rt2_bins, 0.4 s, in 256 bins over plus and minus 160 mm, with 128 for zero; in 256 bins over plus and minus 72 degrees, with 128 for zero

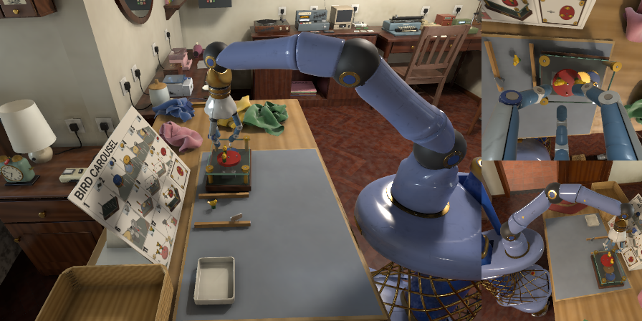R 613 -167 182, 3 -9 -100, -46 -88 6, 38, tips 0 -27 146, 23 13 147, -23 13 147. Base. Camera 557 602 648, 0 -81 -58, -100 2 -3

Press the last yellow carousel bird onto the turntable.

0 128 128 132 128 128 128 187 128 128 128 128 128 128 128 128 128 128 128 128
